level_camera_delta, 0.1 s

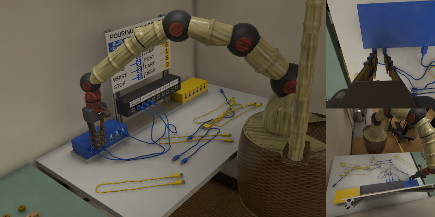R -313 776 1263, 0 100 0, 65 0 76, 21. Base. Camera 864, -2 44 90, 100 6 0

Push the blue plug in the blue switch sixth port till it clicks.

R522497525500500500500 B500500500
